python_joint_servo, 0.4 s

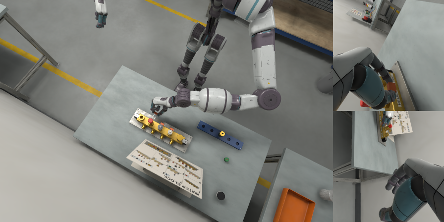R joints -21 51 54 123 84 -77 -63, 417 -595 268, 40 -29 -87, 58 82 -1, 48, tips 22 24 153, 30 92 155, 6 92 154. L joints 63 44 -74 109 48 -39 -23, 670 29 89, 53 0 -85, -14 99 -8, 7, tips 23 -39 153, 27 -76 155, 9 -56 79. Torso joints 561. Camera 925 260 1219, -26 -15 -95, -56 83 2
right.servo_j([-0.373, 0.888, 0.940, 2.148, 1.459, -1.345, -1.096])
right.gripper.move(0.048)
right.move_thumb(0.022, 0.024, 0.153)
right.move_index(0.030, 0.092, 0.155)
right.move_middle(0.006, 0.092, 0.154)
left.servo_j([1.103, 0.766, -1.298, 1.895, 0.844, -0.680, -0.399])
left.gripper.move(0.007)
left.move_thumb(0.023, -0.039, 0.153)
left.move_index(0.027, -0.076, 0.155)
left.move_middle(0.009, -0.056, 0.079)
torso.move(0.561)

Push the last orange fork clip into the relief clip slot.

left.servo_j([1.084, 0.775, -1.283, 1.885, 0.847, -0.630, -0.396])
left.gripper.move(0.000)
left.move_thumb(0.029, -0.067, 0.143)
left.move_index(0.029, -0.048, 0.143)
